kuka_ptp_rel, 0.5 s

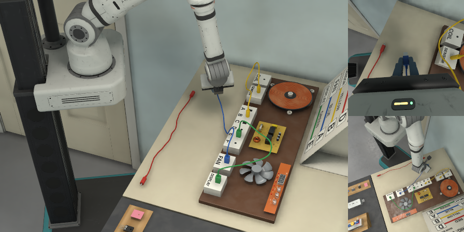R joints 19 49 120 -115 -38 10, 493 -18 80, 9 56 -83, 100 -4 8, 15. Torso joints 614. Base. Camera 227 -1627 1399, 5 75 -66, 99 -10 -4

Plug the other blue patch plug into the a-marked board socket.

PTP_REL {A1 -10.26, A2 -7.25, A3 7.62, A4 31.09, A5 31.41, A6 -16.35}
GRIP(0.0)
